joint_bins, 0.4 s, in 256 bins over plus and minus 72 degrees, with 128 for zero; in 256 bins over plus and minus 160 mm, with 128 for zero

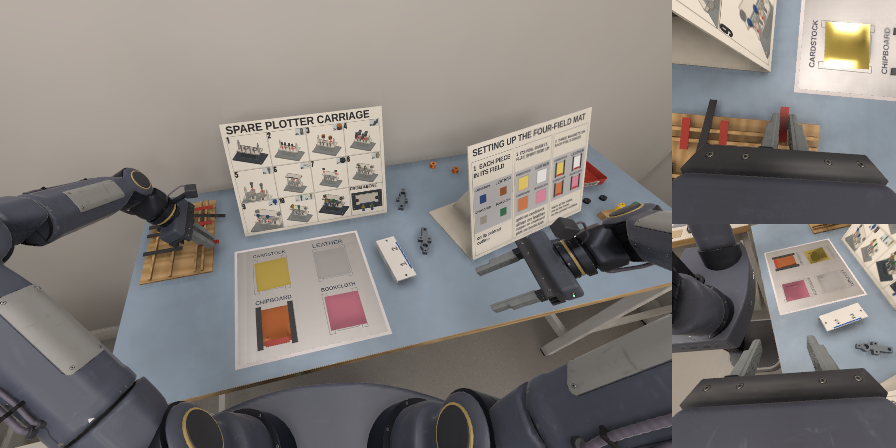R joints 14 7 -30 110 22 85 39, 294 -305 170, -1 73 -68, 100 0 -1, 65. L joints 32 39 19 83 -7 57 -95, 526 303 51, 8 -41 -91, -99 -17 -1, 12. Torso joints 515. Base. Head -3 50. Camera 50 -4 664, 64 -3 -77, -5 -100 0

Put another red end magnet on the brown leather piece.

128 128 128 128 128 128 128 150 117 114 130 164 128 103 144 21 128 128 128 128 128 128
